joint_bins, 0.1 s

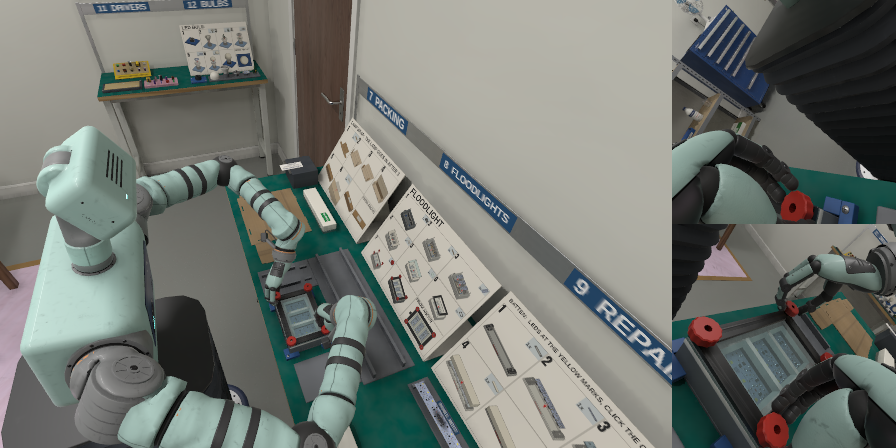R joints 65 46 -57 92 121 -79 -30, 476 -76 58, 0 -1 -100, -21 98 -1, 31, tips 12 17 104, 18 61 105, 4 61 105. L joints 74 53 -74 107 132 -74 -47, 380 77 59, 0 0 -100, 60 80 0, 27, tips 14 -19 104, 18 -58 105, 3 -59 105. Torso joints 225. Base. Camera 268 -573 920, 30 68 -67, 93 -38 4

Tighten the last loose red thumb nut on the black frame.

137 117 124 108 152 93 100 81 129 132 128 128 124 128 128 124 128 128 137 123 143 94 155 168 97 127 128 128 128 128 128 128 128 128 128 128 128 128
